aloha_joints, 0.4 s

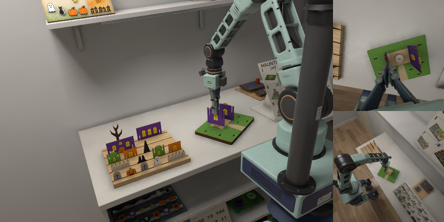R joints 6 26 7 111 -5 44 -23, 479 -1 112, -1 0 -100, 45 -89 0, 3. Torso joints 388. Base. Camera -417 605 650, 83 -33 -44, -41 -91 -10
[0.107, 0.451, 0.130, 1.935, -0.086, 0.771, -0.398, 0.02, 0.388, 0.000, 0.000, 0.000]

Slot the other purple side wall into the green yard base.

[0.105, 0.457, 0.130, 1.938, -0.087, 0.762, -0.394, 0.00, 0.388, 0.000, 0.000, 0.000]
